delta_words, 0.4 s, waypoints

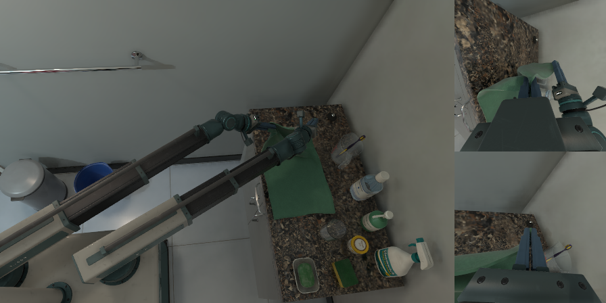R 447 1006 654, 55 45 70, 81 -48 -33, 3. L 263 1017 619, 84 50 21, 48 -87 13, 3. Camera 2075, 7 90 44, 100 -7 0

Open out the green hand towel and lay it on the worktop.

R left 4 down 2 away 14 tipaway 1 tipleft 2 close 2 L left 4 down 1 away 13 ccw 3 close 3
